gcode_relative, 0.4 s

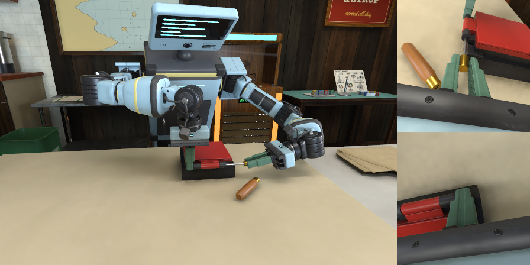R 560 -61 58, 0 0 -100, -11 -99 0, 0. L 579 129 57, -10 -96 -25, -99 11 0, 15. Base. Camera 1166 -177 373, -92 22 -32, 23 97 0

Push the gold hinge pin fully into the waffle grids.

T2 G91 G1 X-0.7 Y-6.8 Z1.0 A0.0 B0.0 C0.0 S0.0
